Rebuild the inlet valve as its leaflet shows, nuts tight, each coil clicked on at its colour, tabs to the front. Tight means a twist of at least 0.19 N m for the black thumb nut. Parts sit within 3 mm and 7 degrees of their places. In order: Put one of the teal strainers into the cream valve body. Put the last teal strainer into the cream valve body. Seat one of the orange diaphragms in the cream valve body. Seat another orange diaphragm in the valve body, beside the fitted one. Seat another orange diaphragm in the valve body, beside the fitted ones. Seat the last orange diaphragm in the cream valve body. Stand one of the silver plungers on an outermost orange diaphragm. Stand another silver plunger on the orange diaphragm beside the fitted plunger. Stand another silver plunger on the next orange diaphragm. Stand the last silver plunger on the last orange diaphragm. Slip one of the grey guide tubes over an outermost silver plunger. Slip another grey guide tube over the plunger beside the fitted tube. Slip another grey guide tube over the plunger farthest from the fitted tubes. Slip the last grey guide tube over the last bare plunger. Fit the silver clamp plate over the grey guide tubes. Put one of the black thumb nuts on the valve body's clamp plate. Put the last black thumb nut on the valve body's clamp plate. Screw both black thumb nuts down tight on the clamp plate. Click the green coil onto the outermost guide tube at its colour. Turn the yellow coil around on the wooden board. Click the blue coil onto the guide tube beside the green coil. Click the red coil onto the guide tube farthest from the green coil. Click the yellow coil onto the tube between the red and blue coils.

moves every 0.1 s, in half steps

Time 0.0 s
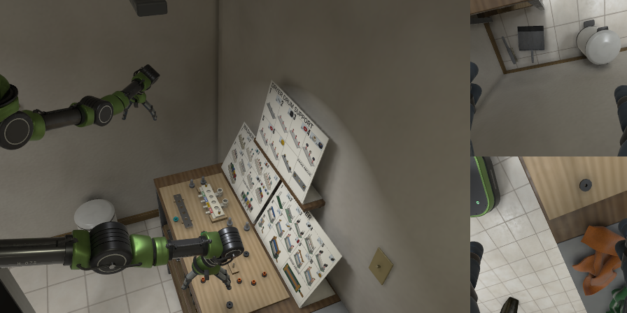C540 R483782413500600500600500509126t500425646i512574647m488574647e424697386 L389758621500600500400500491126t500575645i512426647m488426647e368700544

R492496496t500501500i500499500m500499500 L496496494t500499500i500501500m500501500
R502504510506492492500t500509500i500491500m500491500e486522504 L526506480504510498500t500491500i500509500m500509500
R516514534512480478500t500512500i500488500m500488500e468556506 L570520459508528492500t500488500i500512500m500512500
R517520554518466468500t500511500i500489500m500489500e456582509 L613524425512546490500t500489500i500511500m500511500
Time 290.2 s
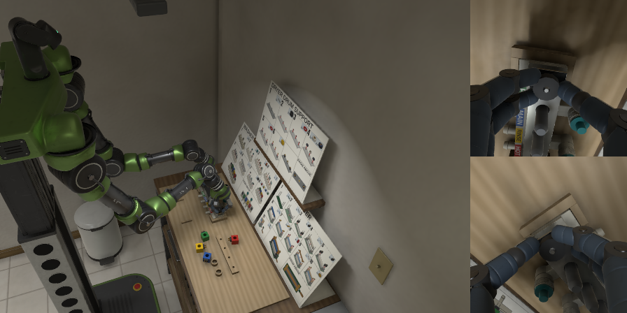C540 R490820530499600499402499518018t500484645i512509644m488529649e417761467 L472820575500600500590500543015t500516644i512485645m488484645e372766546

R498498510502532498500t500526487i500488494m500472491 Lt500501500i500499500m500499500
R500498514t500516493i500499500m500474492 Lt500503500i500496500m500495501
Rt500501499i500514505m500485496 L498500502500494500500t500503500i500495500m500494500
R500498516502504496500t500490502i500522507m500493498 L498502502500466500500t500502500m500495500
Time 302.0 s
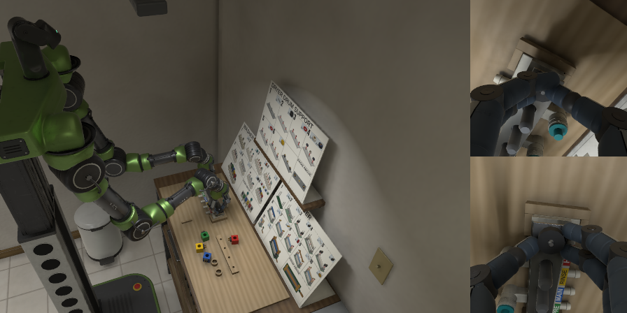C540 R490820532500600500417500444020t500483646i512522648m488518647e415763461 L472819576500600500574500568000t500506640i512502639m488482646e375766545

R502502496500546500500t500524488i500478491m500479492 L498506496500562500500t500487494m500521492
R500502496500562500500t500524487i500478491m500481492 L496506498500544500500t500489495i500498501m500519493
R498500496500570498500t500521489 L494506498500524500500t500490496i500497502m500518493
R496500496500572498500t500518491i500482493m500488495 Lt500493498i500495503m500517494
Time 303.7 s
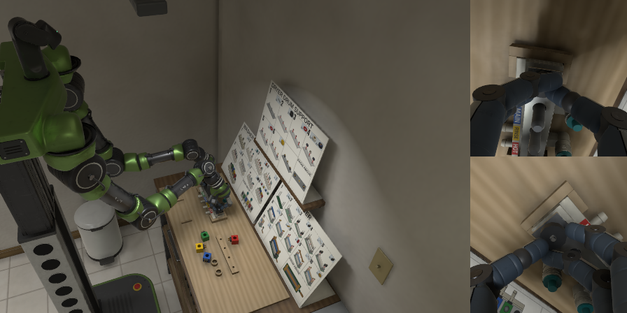C540 R491819532501600500403501526004t500491641i512524648m488500640e418760470 L473819576501600500590499544000t500505640i512504638m488478648e372766546

R492510496500468504500t500495501i500504500m500506501 L490508502498468502500t500505501i500493501m500498499
R492510496500438502500t500488503i500504499m500518504 L490508502500438502500t500514504i500482506m500494499
R492510496498416500500t500484504i500500499m500524506 L492508502500414504500t500516505i500480507m500494499
R494510496498408500500t500483504i500497499m500529508 L492508502500412502500t500512506i500487508m500506499
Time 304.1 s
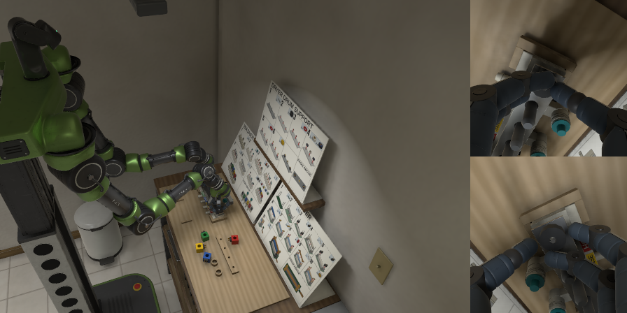C540 R491819532501600500401501489021t500478644i512527647m488504638e416762466 L472819576501600500568500574013t500514642i512496639m488474647e374766545

R496508496498406500500t500493502i500496500m500533510 L496510500500436502500t500510505m500512500
R496510496500410502500t500503501i500495500m500517510 Lt500504502m500512500
R494512496500438500500t500511500i500488500m500509508 Lt500496499i500490506m500502499
R494512496500468500500t500512500i500499499m500503507 L496510500500504502500t500485494i500496503m500508495
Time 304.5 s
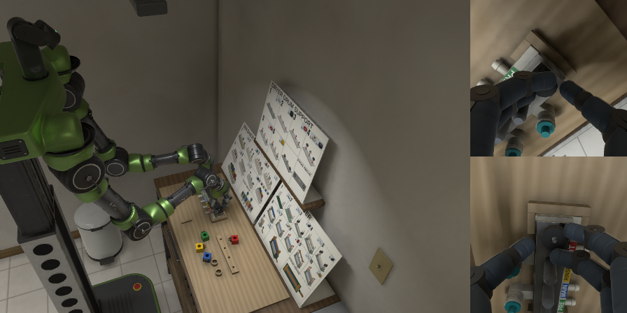C540 R490819532501600500416501446017t500480646i512522648m488507640e415763461 L472819576501600500551499586011t500518645i512498640m488480647e378765545

Rt500505500i500501499m500507506 L496510500500526502500t500477489i500503500m500516492
R498514496498502502500t500505500m500507506 L496510500498548502500t500479489i500505499m500518492
R498516496498524502500t500504498i500494499m500508505 L496510500498566500500t500486494i500503501m500514495
R498516496498548500500t500514493i500485496m500501502 L496510500498568500500
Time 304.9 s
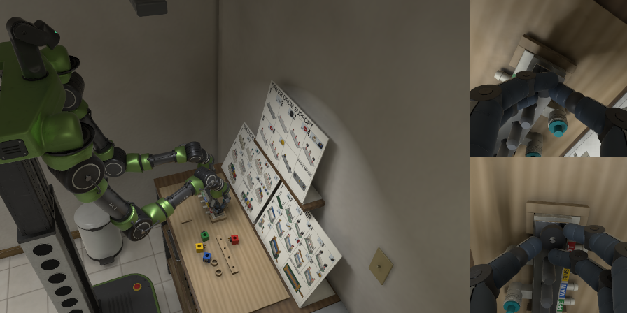C540 R490818532500600501413500450011t500486645i512521646m488506641e415763461 L472819576500600500573500569000t500509641i512500640m488483645e376765545

R498516496498566500500t500509496i500490498m500503504 L496510500500550500500t500488495i500502500m500514495
R498516498498570500500t500502499i500496499m500506504 Lt500487494i500503500m500515495
R498516498498550500500m500506504 Lt500486493i500503499
R498518498498526500500
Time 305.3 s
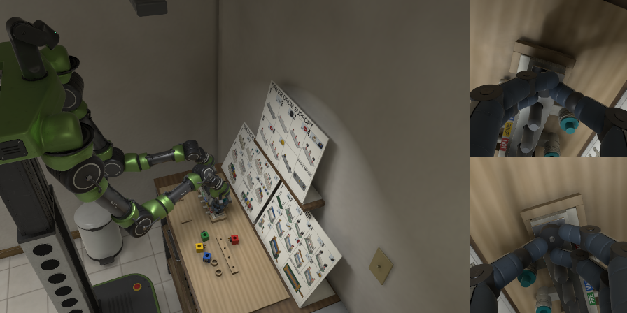C540 R490818532501600501401501483006t500490642i512518646m488508642e416762464 L472819576501600500582499557000t500509641i512501640m488483645e374766546

Lt500485492i500504498m500516494
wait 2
Rt500499501i500499500m500502502 L494512500t500487494i500501500m500514495
Rt500501500i500499500m500499500 Lt500499499i500491503m500506498
Rt500498500i500502500m500501500 Lt500512503i500480506m500496501
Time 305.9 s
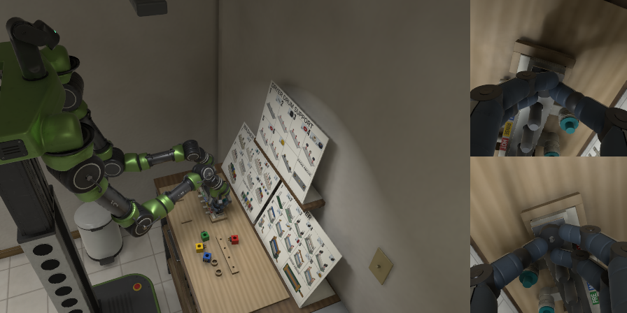C540 R490818532501600500401501485006t500490642i512518646m488508641e416762465 L472819576501600500582499557001t500509641i512499640m488483645e374766546

Rt500497500i500503500m500503500 Lt500517504i500480506m500493502
Rt500495501i500504500m500504501 Lt500519505i500474507m500491502
Rt500488502i500507500m500510503 Li500471507m500493501
Rt500483505i500507501m500515506 Lt500503501i500468508m500497500
